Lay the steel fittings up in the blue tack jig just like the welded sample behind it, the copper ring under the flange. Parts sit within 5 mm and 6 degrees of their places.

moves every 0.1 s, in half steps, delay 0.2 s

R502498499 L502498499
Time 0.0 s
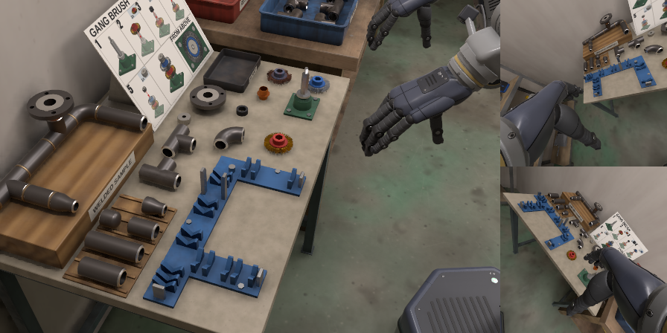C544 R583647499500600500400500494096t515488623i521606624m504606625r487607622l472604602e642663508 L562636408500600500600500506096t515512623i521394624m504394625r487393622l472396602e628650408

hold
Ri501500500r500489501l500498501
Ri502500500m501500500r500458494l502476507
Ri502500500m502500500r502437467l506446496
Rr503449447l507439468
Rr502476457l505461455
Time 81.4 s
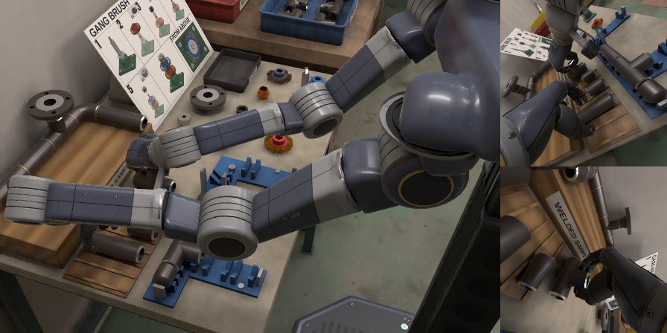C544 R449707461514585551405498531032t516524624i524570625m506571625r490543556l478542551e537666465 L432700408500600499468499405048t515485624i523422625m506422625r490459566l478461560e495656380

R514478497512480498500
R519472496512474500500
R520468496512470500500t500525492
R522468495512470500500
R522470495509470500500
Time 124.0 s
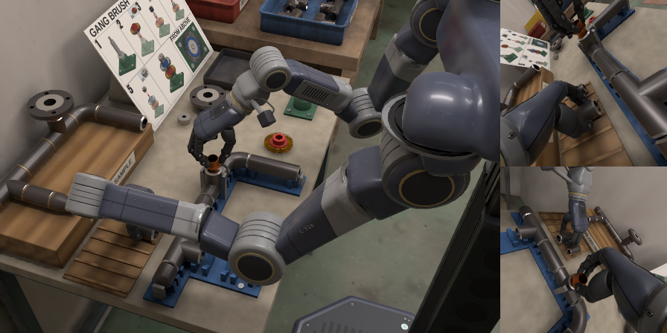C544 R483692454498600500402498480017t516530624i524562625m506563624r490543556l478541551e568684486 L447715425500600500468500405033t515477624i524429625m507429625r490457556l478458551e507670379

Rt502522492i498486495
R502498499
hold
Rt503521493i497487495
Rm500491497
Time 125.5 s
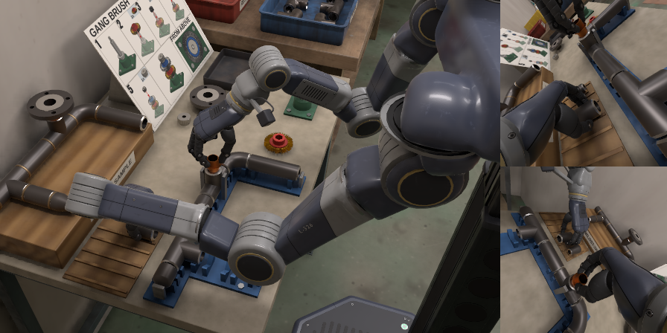C544 R483691453498600500402498480018t515530624i523562625m506563625r490543556l478541551e568684486 L447715425500600500468500405033t515477624i524429625m507429625r490457556l478458551e507670379

R503504498
R503502501
hold
hold
Rt502520494
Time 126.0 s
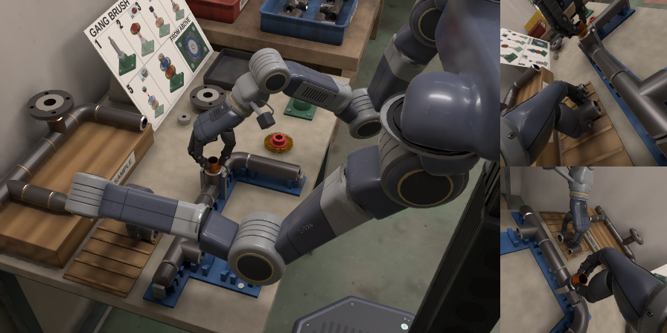C544 R483693453498600500402498480018t515530624i523562625m506563625r490543556l478541551e569685486 L447715425500600500468500405033t515477624i524429625m507429625r490457556l478458551e507670379

hold
hold
R502502499
hold
R503504501i498488496
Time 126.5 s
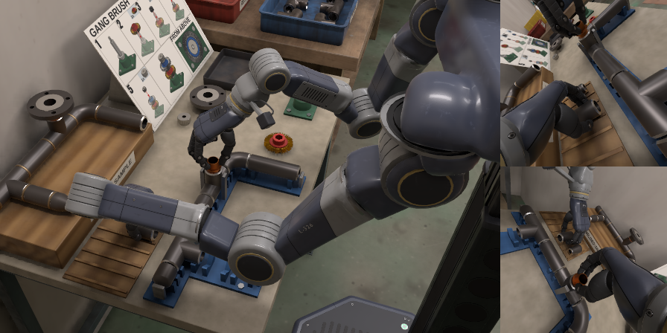C544 R483693453498600500402498480018t515530624i523561625m506563625r490543556l478541551e569685486 L447715425500600500468500405033t515477624i524429625m507429625r490457556l478458551e507670379

R503504501
R503504501t503519494
R503504501m501493497 Lt504475492m499512496
R503504501t502512496i499492497m501496498
R503504501t502512497
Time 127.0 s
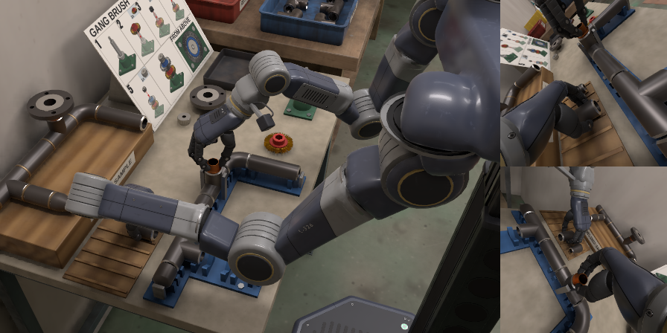C544 R483694453498600500402498480018t515530624i523562625m506563625r490543556l478541551e570685486 L447715425500600500468500405033t515477624i524429625m507429625r490457556l478458551e507670379

Rm500496499
Rt502515496i499491497m500495498
Rt502516495
Rm500494498
Ri498491497
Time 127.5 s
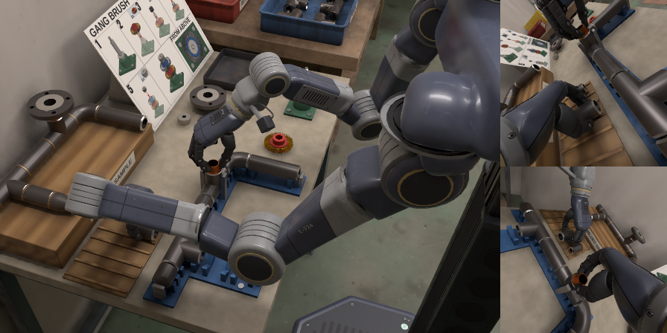C544 R483695454498600500402498480019t515529624i523561625m507564625r490543556l478541551e570685485 L447715425500600500468500405033t515476624i524429625m506429625r490457556l478458551e507670379

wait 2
R502500499
R502502499t502511497i499493498m500496499
Rt501504499i500498499m500499499 Lt502474492
Rt500499500i500501500m500501500
Rt500498500i500502500m500502500
Rt500499500i500501500m500501500
Rt500499500i500502500m500502500
Rt500495500i500506500m500507501r500499501l500499501
